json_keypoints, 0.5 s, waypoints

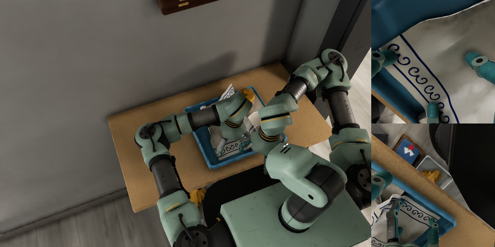R 267 -92 118, 0 0 -100, -20 98 0, 116, tips 0 -66 147, 57 33 147, -57 33 147. L 405 -55 24, 5 -1 -100, 100 0 5, 99, tips 0 55 147, 52 -30 146, -50 -29 147. Base. Camera -74 246 1006, 53 -15 -84, -35 -94 -5
{"right": {"points": [267.5, -92.5, 238.4, 280.8, -159.2, 118.3, 253.9, -25.6, 118.5], "thumb": [0.0, -66.3, 146.7], "index": [56.9, 33.3, 146.7], "middle": [-57.3, 33.2, 146.7]}, "left": {"points": [399.4, -53.7, 143.8, 465.0, -54.7, 26.9, 345.7, -55.2, 21.0], "thumb": [0.0, 55.0, 146.8], "index": [52.0, -29.9, 145.9], "middle": [-50.3, -29.4, 146.6]}, "base": [0.0, 0.0, 0.000]}

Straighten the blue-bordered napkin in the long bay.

{"right": {"points": [267.6, -91.5, 238.4, 280.9, -158.7, 118.5, 254.0, -24.6, 118.4], "thumb": [0.0, -66.2, 146.6], "index": [57.2, 33.6, 146.7], "middle": [-57.3, 33.6, 146.6]}, "left": {"points": [399.8, -55.7, 140.8, 473.3, -57.1, 24.4, 338.8, -57.7, 17.5], "thumb": [0.0, 57.4, 146.8], "index": [63.5, -36.1, 145.3], "middle": [-56.2, -31.8, 146.3]}, "base": [0.3, 0.5, 0.000]}
